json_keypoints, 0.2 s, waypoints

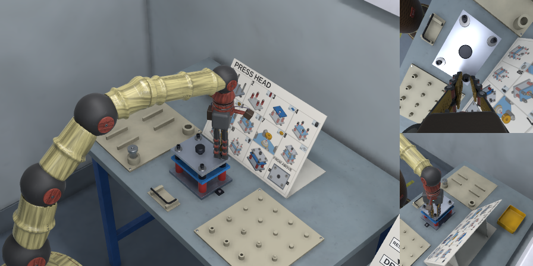R 680 -184 130, 0 0 -100, 91 41 0, 21. Base. Camera -514 -1050 1470, 59 47 -65, 62 -79 -1
{"arm": {"points": [680.1, -184.3, 250.1, 661.2, -192.2, 130.2, 698.6, -175.6, 130.1]}, "base": [0.0, 0.0, 0.000]}

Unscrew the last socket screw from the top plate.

{"arm": {"points": [680.8, -184.3, 250.4, 659.4, -182.4, 130.5, 700.1, -186.0, 130.2]}, "base": [-0.2, -0.2, 0.000]}
